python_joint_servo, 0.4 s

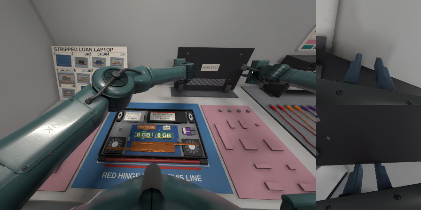R joints 104 66 -115 74 -137 21 -30, 678 -530 144, 91 -20 -36, 36 -7 93, 23. L joints 97 -23 -115 35 -135 57 -2, 711 -124 148, 93 7 -36, 36 1 93, 25. Torso joints 248. Base. Head -2 41. Camera 114 -4 402, 75 -3 -66, -4 -100 0
right.servo_j([1.816, 1.148, -2.001, 1.300, -2.387, 0.375, -0.520])
right.gripper.move(0.023)
left.servo_j([1.690, -0.403, -2.010, 0.603, -2.352, 0.995, -0.040])
left.gripper.move(0.025)
torso.move(0.248)
base.move(0.000, 0.000, 0.000)
head.move(-0.041, 0.720)

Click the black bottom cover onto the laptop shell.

right.servo_j([2.078, 1.143, -2.136, 1.442, -2.066, 0.591, -0.761])
left.servo_j([1.837, -0.250, -1.891, 0.876, -2.195, 1.115, -0.140])
